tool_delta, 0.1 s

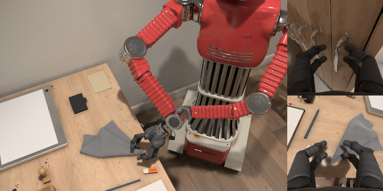R -72 1121 630, -68 71 -21, -49 -22 84, 41, tips 18 -28 146, 18 29 147, -18 30 146, -18 -30 146. L -36 1253 794, -80 59 -15, -55 -80 -24, 47, tips 18 32 147, 18 -31 147, -18 -31 147, -18 31 147. Camera 1793, -3 76 65, 100 4 0

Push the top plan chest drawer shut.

R499496498500500500501t500500500i500500499m500500500r500500500 L500500488500500500496t500498500i500500500m500500500r500498500
